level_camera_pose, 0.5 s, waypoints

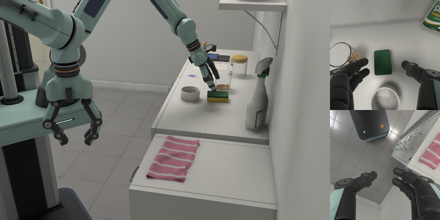R -237 456 796, 0 100 0, 97 0 22, 40, tips 0 -32 176, 15 31 178, -15 31 178. L 215 547 1442, 50 87 1, -14 9 -99, 87, tips 0 56 177, 15 -54 179, -15 -54 178. Camera 1501, 0 43 90, 100 0 0
R441614449500600500597500522040t500500500i500500500m500500500 L554637610550587501486509401087t500500500i500500500m500500500

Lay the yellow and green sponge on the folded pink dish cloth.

R441614449500600500597500522041t500499500 L559650614550587502489509401088
